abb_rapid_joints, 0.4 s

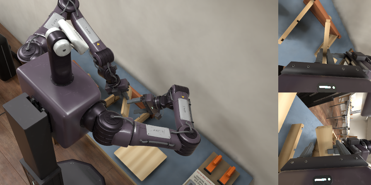R joints 76 50 -91 93 -71 50 98, 378 -102 177, -53 69 -49, -29 40 87, 76. L joints 105 26 -114 127 -46 -21 41, 390 -38 175, 31 -40 -86, 53 -68 51, 11. Torso joints 819. Base. Camera -322 -585 1367, 52 35 -78, 68 -72 13
T_ROB_R: MoveAbsJ [75.8,49.9,-91.4,93.2,-70.9,50.1,98.3], vmax, fine, tool0;
T_ROB_R: g_MoveTo 75.9;
T_ROB_L: MoveAbsJ [104.6,26.1,-114.2,126.7,-45.6,-21.0,41.2], vmax, fine, tool0;
T_ROB_L: g_MoveTo 11.0;
Set_torso [818.6];
Set_base [0.0,0.0,0.0];

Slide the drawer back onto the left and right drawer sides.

T_ROB_R: MoveAbsJ [87.5,49.3,-103.1,88.3,-72.0,58.8,93.0], vmax, fine, tool0;
T_ROB_L: MoveAbsJ [104.6,24.2,-111.9,126.1,-52.9,-16.6,55.6], vmax, fine, tool0;
T_ROB_L: g_MoveTo 0.1;
Set_base [0.1,0.0,0.0];
